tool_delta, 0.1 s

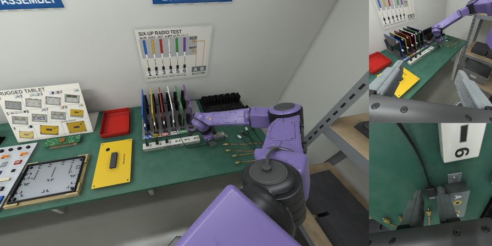R 156 705 509, 37 93 7, -19 0 98, 26. L -384 347 21, 62 29 73, 72 18 -67, 94. Base. Head -42 47. Camera 1534, 0 73 68, 100 0 0

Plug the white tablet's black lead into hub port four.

R500500514500500500500 L500500500 B500500500
